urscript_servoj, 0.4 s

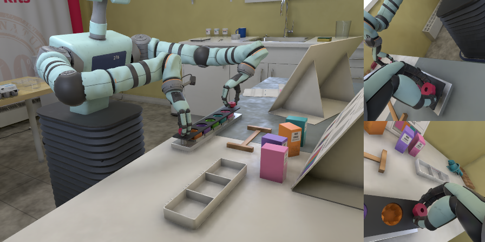R joints 87 51 -61 100 98 -135 152, 609 -179 58, 0 0 -100, 74 -67 0, 23, tips 12 22 104, 20 57 105, 6 57 106. L joints 89 38 -46 49 147 -122 -43, 624 133 58, -1 0 -100, 45 89 0, 23, tips 13 -22 104, 21 -56 106, 5 -57 105. Torso joints 131. Base. Camera 1070 -879 384, -52 78 -33, 84 54 -5
servoj([1.5259, 0.8853, -1.0560, 1.7511, 1.7111, -2.3529, 2.6520]) # right
rq_move(184) # right
set_thumb([0.012, 0.022, 0.104]) # right
set_index([0.020, 0.057, 0.105]) # right
set_middle([0.006, 0.057, 0.106]) # right
servoj([1.5578, 0.6571, -0.7997, 0.8634, 2.5725, -2.1353, -0.7502]) # left
rq_move(184) # left
set_thumb([0.013, -0.022, 0.104]) # left
set_index([0.021, -0.056, 0.106]) # left
set_middle([0.005, -0.057, 0.105]) # left
set_torso([0.131])
set_base([0.000, 0.000, 0.0000])

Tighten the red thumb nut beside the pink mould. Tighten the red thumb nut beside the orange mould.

servoj([1.3332, 0.9655, -0.8323, 1.8693, 1.4305, -1.9569, 1.8835]) # right
rq_move(166) # right
set_thumb([0.012, 0.018, 0.105]) # right
set_index([0.021, 0.060, 0.105]) # right
set_middle([0.006, 0.060, 0.106]) # right
servoj([1.4190, 0.8343, -0.7661, 1.2645, 2.2539, -1.6538, -0.3848]) # left
rq_move(167) # left
set_thumb([0.013, -0.020, 0.105]) # left
set_index([0.021, -0.060, 0.106]) # left
set_middle([0.005, -0.061, 0.105]) # left
